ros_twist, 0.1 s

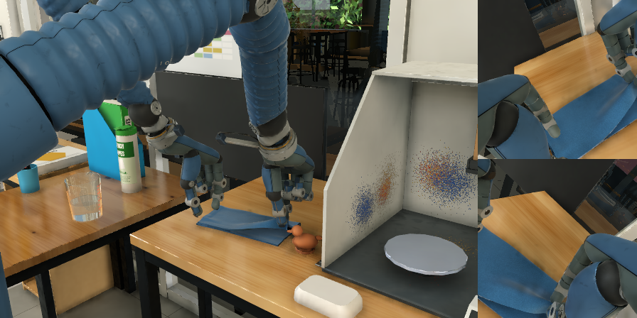R 835 -135 60, -5 -6 -100, 97 25 -6, 0, tips 27 62 197, 30 88 199, 11 72 101, -18 69 90. L 768 81 57, -6 -17 -98, -100 -2 7, 23, tips 26 -41 197, 27 -109 200, 11 -70 119, -19 -65 106. Camera -74 -804 585, 71 64 -31, 66 -75 -3

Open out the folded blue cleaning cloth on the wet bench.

right_twist: {linear: {x: 0.000, y: 0.000, z: 0.000}, angular: {x: 0.00, y: 0.00, z: 0.00}}
right_gripper: {position: 0.000}
right_thumb: {thumb_x: 0.000, thumb_y: 0.000, thumb_z: 0.000}
right_index: {index_x: 0.000, index_y: 0.000, index_z: 0.000}
right_middle: {middle_x: 0.000, middle_y: 0.000, middle_z: 0.000}
right_ring: {ring_x: 0.000, ring_y: 0.000, ring_z: 0.000}
left_twist: {linear: {x: 0.000, y: 0.001, z: -0.059}, angular: {x: 0.00, y: 0.01, z: 0.03}}
left_gripper: {position: 0.024}
left_thumb: {thumb_x: 0.000, thumb_y: 0.000, thumb_z: 0.000}
left_index: {index_x: 0.000, index_y: 0.000, index_z: 0.000}
left_middle: {middle_x: 0.000, middle_y: 0.000, middle_z: 0.000}
left_ring: {ring_x: 0.000, ring_y: 0.000, ring_z: 0.000}
